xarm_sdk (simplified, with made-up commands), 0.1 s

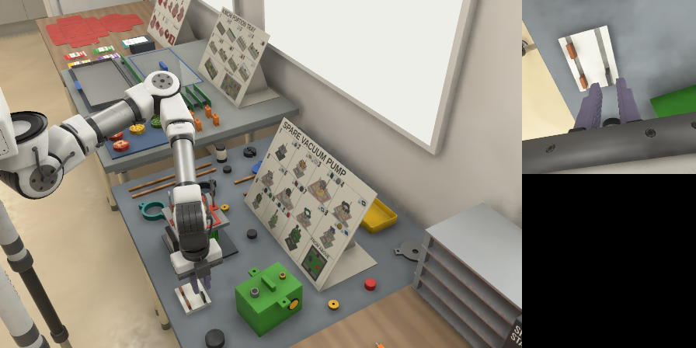R 511 -214 62, 0 0 -100, 100 -2 0, 20. Base. Camera 314 -945 953, 36 71 -60, 88 -48 -3
arm.set_servo_cartesian([510.6, -214.0, 61.8, -179.9, -0.1, 89.1])
arm.set_gripper_position(155)
base.move(0.0, 0.0, 0.0)

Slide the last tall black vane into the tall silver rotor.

arm.set_servo_cartesian([510.6, -213.8, 59.0, -179.9, -0.1, 89.2])
base.move(0.1, 0.0, 0.0)
